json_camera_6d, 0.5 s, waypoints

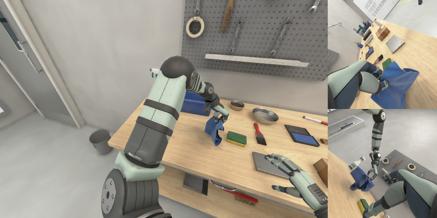R 358 211 415, -20 7 98, -18 -98 4, 81, tips 13 -10 103, 18 89 104, 3 90 105, -11 90 102. L 280 69 647, 0 79 61, -99 -8 10, 1, tips 12 -35 102, 17 -48 105, 3 -48 104, -11 -45 103. Camera 583, 0 -80 -60
{"right": {"position": [0.358, 0.211, 0.415], "rotation": [-0.964, 0.167, -0.208, -0.178, -0.983, 0.035], "gripper": 0.081, "thumb": [0.013, -0.010, 0.103], "index": [0.018, 0.089, 0.104], "middle": [0.003, 0.090, 0.105], "ring": [-0.011, 0.090, 0.102]}, "left": {"position": [0.280, 0.069, 0.647], "rotation": [-0.126, 0.602, -0.788, -0.992, -0.076, 0.100], "gripper": 0.001, "thumb": [0.012, -0.035, 0.102], "index": [0.017, -0.048, 0.105], "middle": [0.003, -0.048, 0.104], "ring": [-0.011, -0.045, 0.103]}}

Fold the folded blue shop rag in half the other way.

{"right": {"position": [0.357, 0.211, 0.415], "rotation": [-0.965, 0.165, -0.203, -0.176, -0.984, 0.038], "gripper": 0.081, "thumb": [0.013, -0.010, 0.103], "index": [0.018, 0.089, 0.104], "middle": [0.003, 0.090, 0.105], "ring": [-0.011, 0.090, 0.102]}, "left": {"position": [0.261, 0.090, 0.657], "rotation": [-0.130, 0.604, -0.787, -0.991, -0.070, 0.110], "gripper": 0.000, "thumb": [0.014, -0.043, 0.099], "index": [0.017, -0.042, 0.102], "middle": [0.003, -0.047, 0.103], "ring": [-0.011, -0.045, 0.103]}}
